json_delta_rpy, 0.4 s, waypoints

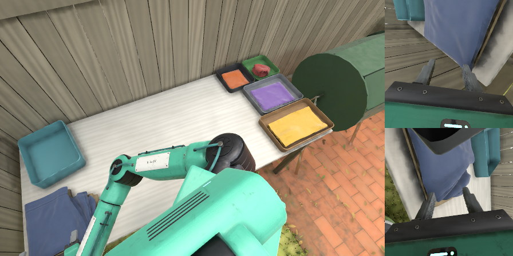R 517 119 120, 67 -39 -63, 47 -43 77, 56. L 646 256 118, 67 -39 -63, -48 43 -77, 56. Base. Camera 89 -1 1067, 20 -50 -85, -92 -40 2

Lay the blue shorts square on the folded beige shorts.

{"right": {"position": {"x": 6.8, "y": -20.0, "z": 20.7}, "rotation": {"roll": 5.9, "pitch": 10.3, "yaw": -0.3}, "grip": 0.72}, "left": {"position": {"x": 0.1, "y": -0.4, "z": -0.1}}}
